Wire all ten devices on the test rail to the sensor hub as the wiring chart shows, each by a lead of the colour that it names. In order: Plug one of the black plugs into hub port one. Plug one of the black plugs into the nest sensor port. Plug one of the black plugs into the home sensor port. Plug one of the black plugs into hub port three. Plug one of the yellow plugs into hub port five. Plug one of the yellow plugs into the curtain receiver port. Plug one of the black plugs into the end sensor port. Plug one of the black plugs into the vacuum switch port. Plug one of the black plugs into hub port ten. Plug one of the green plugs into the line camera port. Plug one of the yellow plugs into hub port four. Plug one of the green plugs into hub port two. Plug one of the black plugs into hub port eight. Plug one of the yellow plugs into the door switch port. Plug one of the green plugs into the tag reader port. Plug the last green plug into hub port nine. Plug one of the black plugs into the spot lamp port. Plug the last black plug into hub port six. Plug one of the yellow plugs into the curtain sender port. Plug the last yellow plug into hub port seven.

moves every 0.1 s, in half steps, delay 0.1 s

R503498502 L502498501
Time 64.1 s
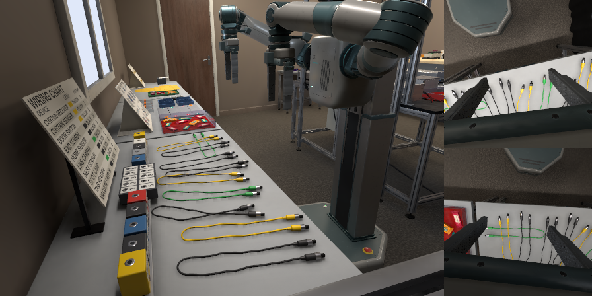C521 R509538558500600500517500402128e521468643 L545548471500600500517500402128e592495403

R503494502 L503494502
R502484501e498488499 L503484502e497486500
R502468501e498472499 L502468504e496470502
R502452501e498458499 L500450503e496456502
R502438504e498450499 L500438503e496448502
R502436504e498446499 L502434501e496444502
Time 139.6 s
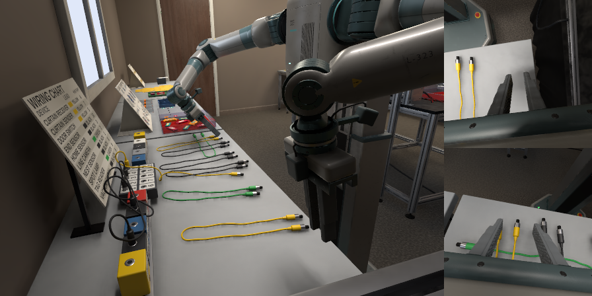C521 R488600564561577519530500405064e484506615 L541580349516599505526500403024e608488324

R503542502
R500536503
R500524503
R502516501
hold
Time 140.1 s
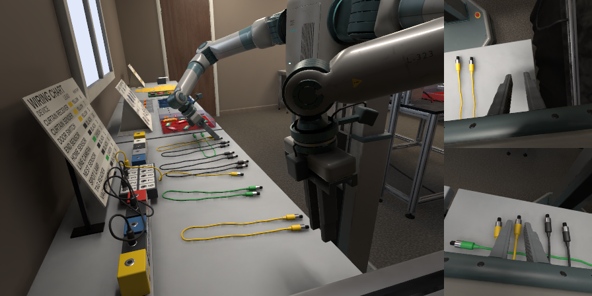C521 R488607565561577519530500405025e483509614 L541580349516599505526500403024e608488324

hold
hold
R502500501500500500475
hold
hold
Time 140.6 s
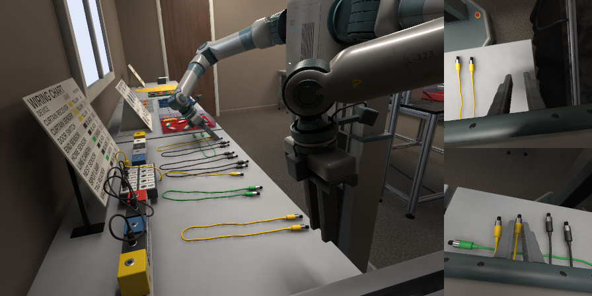C521 R488607565561577519530500405014e483509614 L541580349516599505526500403024e608488324

hold
hold
hold
hold
hold
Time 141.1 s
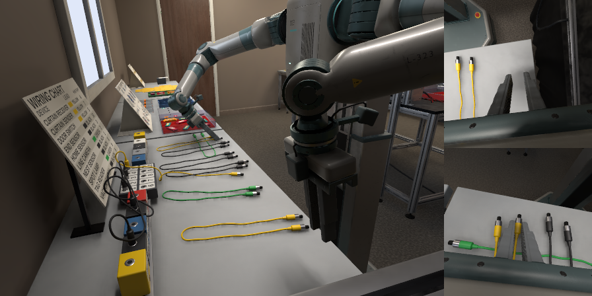C521 R488607565561577519530500405014e483509614 L541580349516599505526500403024e608488324

R496472499497500508500
R486444499495500516500
R465418496492502529500
R448410492491502538500
R429410488489502544500
R415416485487500546500
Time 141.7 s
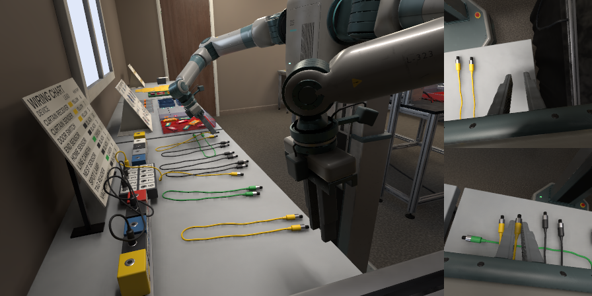C521 R482595564547587515530500404014e489500622 L541580349516599505526500403024e608488324

R405426485486500547500
R399434483486500547500e522460524
R395440482486500547500
R392446482488500549500
R391452481488502549500
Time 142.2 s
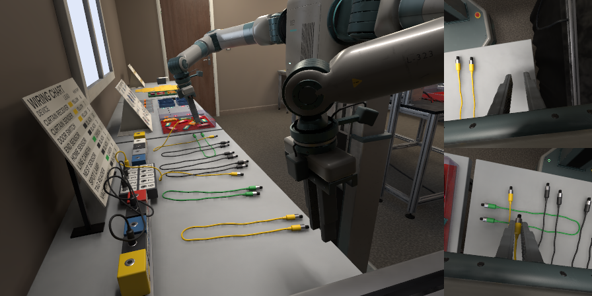C521 R462581560516599506529501404014e494492627 L541580349517599505526500403024e608488324

R386456480486502550500
R385462479486500550500
R383468481486500550500
R383474481486500550500e503500502
R382480479486500550500e500504500
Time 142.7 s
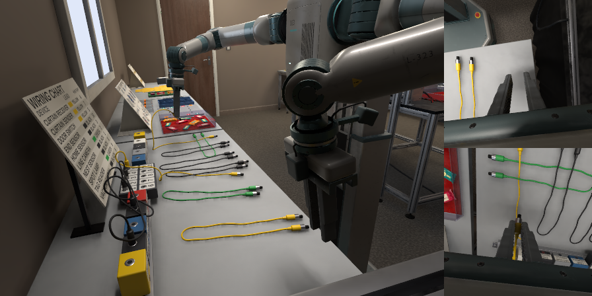C521 R438573555482598496528502404014e495491629 L541580349516599505526500403024e608488324

R382486479486500550500e497508498
R382496479486500550500 Le494496498
R382508479486502550500
R385520479486500550500
R396534480486500550500
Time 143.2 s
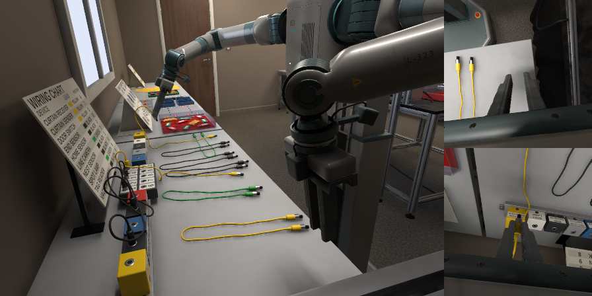C521 R413571550450585488527502404014e494494627 L541580349516599505526500403024e608488324

R414544484488500549500
R440548489488500541500
R463542492491500531500
R484530495495500519500
R494514498497500510500
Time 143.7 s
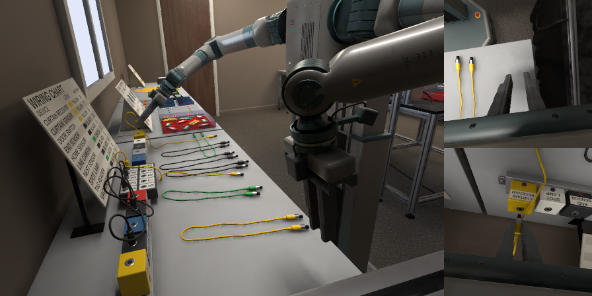C521 R398580547428567481526502404014e493505625 L541580349516599505526500403024e608488324

hold
hold
R504500501
hold
hold
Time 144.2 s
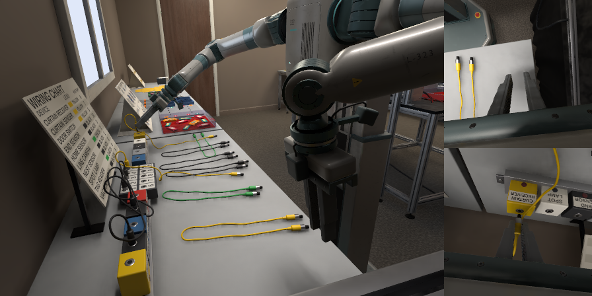C521 R398581547426564481526502404014e493506625 L541580349516599505526500403024e608488324

hold
R500504503498500499500
R500508503497500500500
R500512503
R502514501
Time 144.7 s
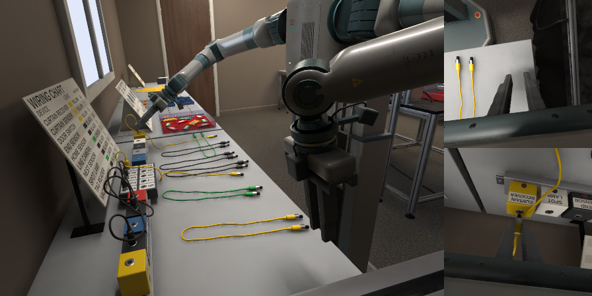C521 R398582547426564480526501404014e494507625 L541580349516599505526500403024e608488324

R502518501
R502522501
R499528502
R499532502
R499530502
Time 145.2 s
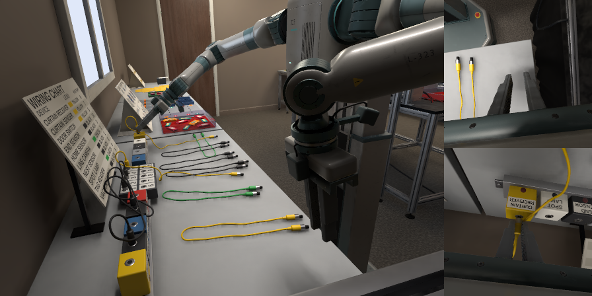C521 R398585547425563480526501404014e494509624 L541580349516599505526500403024e608488324

R499524502500500497500
R499508502
R499500502
R500498500
hold
